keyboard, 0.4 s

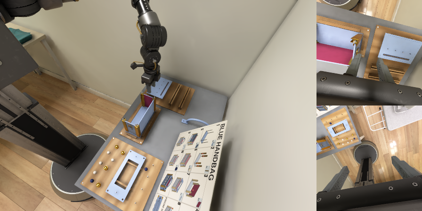R -400 219 3, 0 100 0, -53 0 -85, 110. L -25 585 528, 0 100 0, 43 0 90, 40. Camera 735, 2 82 57, 100 -2 0

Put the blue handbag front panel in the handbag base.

L> d37 f56 w86 k1 z10
